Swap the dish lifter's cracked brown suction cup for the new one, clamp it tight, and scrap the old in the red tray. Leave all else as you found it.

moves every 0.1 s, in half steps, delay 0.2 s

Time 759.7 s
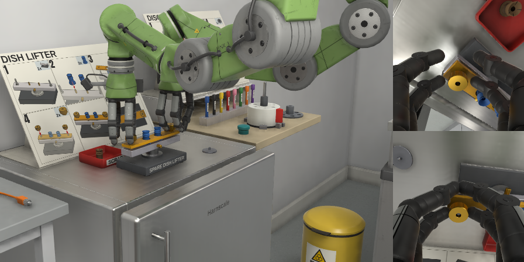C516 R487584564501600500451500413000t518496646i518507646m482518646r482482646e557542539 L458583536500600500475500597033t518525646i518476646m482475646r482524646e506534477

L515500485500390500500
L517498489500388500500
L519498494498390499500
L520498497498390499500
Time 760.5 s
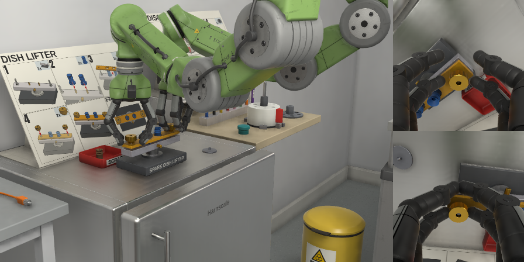C516 R487584564501600500451500413000t518496646i518507646m482518646r482482646e557542539 L464583533499600500406499466033t518525646i518476646m482475646r482524646e510542475

L511498508500402500500
L509498509500420500500
L504498505500452500500
L502498501500482500500
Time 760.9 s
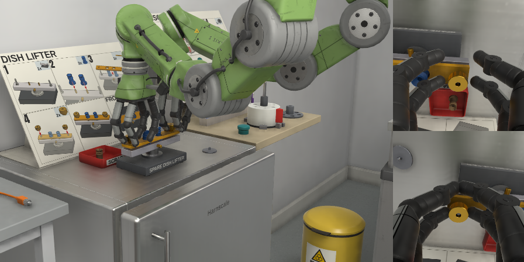C516 R487584564501600500451500413000t518496646i518507646m482518646r482482646e557542539 L466583535500600500457500410033t518525646i518476646m482475646r482524646e510544476

L503500499500496500500
hold
Lt500499500i500501500r500499500
Lt500495500i500504500m500504500r500495500
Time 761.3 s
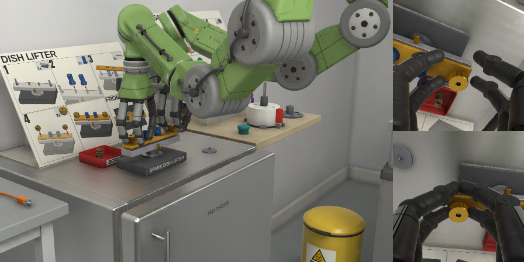C516 R487584564501600500451500413000t518496646i518507646m482518646r482482646e557542539 L466583536500600500470500404033t518525646i518476646m482475646r482524646e510544477

hold
L502498496t500496500i500504500m500504500r500495500
Lt500496500i500504500m500504500r500495500
L501498498t500496500i500504500m500504500r500500501
Lt500496500i500504500m500504500r500501500
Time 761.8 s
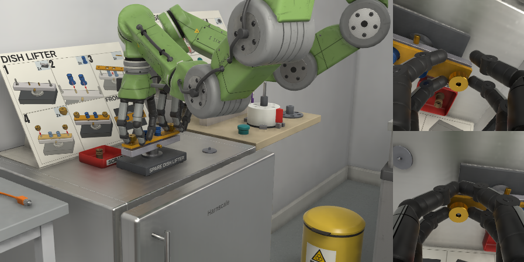C516 R487584564501600500451500413000t518496646i518507646m482518646r482482646e557542539 L466583536500600500470500405024t518519646i518480646m482479646r482520647e510544477

Lt500496500i500504500m500499500
Lt500496500i500504500
Lt500496500i500504500
Lt500496500i500505500
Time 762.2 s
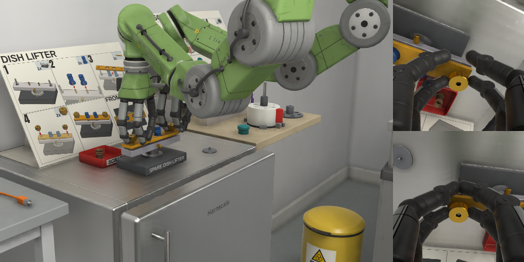C516 R487584564501600500451500413000t518496646i518507646m482518646r482482646e557542539 L466583536500600500470500405014t518514646i518484646m482480647r482521647e510544477

Lt500496500i500505500
Lt500496500i500505500
Lt500496500i500505500
Lt500496500i500505500
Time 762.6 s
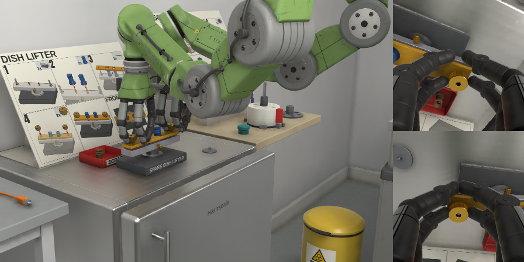C516 R487584564501600500451500413000t518496646i518507646m482518646r482482646e557542539 L466583536500600500470500405004t518509646i518489646m482479646r482521647e510544477

Lt501500500i500501500m500501500r500498500
Lt500495497i500508496m500509497r500490497
Lt500497500i500503500m500503500r500496500
Lt500499500i500502499m500501500r500498499
Lt500493497i500511495m500510497r500488496
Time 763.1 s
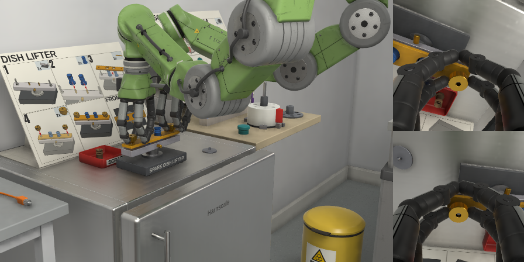C516 R487584564501600500451500413000t518496646i518507646m482518646r482482646e557542539 L466583536500600500470500405000t519506646i518494646m482482646r482518646e510544477

Lt500487492i500521488m500520491r500478490
Lt500483490i500525485m500525489r500473488
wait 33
L500498496500514500500
L499498493500534500500
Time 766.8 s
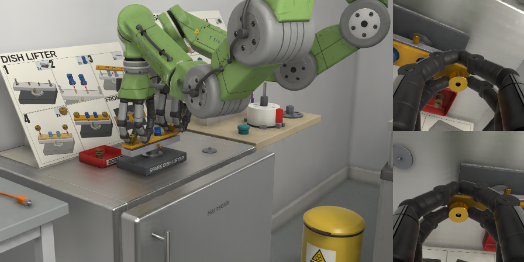C516 R487584564501600500451500413000t518496646i518507646m482518646r482482646e557542539 L466583536500600500470500405000t519505645i518494646m482482646r482517646e510544477

L498496492500552500500
L496496491500568500500
L494496490500576500500
L493496492502578501500
